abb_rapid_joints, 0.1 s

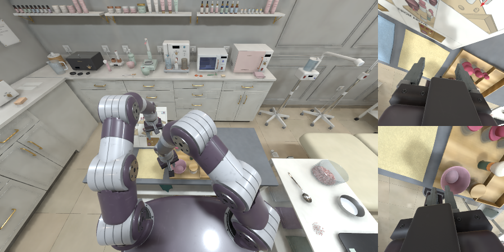R joints -50 38 7 108 -11 26 30, 329 104 120, 8 -3 -100, 50 -86 7, 20. L joints 2 35 13 87 0 45 14, 509 207 169, 0 0 -100, 28 -96 0, 78. Torso joints 788. Base. Head 0 48. Camera 21 2 803, 67 0 -74, 0 -100 0
T_ROB_R: MoveAbsJ [-50.2,37.6,6.8,108.0,-10.8,26.1,29.6], vmax, fine, tool0;
T_ROB_R: g_MoveTo 20.3;
T_ROB_L: MoveAbsJ [2.0,35.0,13.5,86.8,-0.3,44.8,14.3], vmax, fine, tool0;
T_ROB_L: g_MoveTo 78.0;
Set_torso [788.4];
Set_base [0.0,0.0,0.0];
Set_head [0.1,48.1];

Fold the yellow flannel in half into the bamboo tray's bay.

T_ROB_R: MoveAbsJ [-49.0,34.5,5.3,108.4,-4.9,28.0,29.3], vmax, fine, tool0;
T_ROB_R: g_MoveTo 40.3;
T_ROB_L: MoveAbsJ [-0.2,34.6,14.8,88.4,-0.2,42.3,22.0], vmax, fine, tool0;
T_ROB_L: g_MoveTo 40.3;
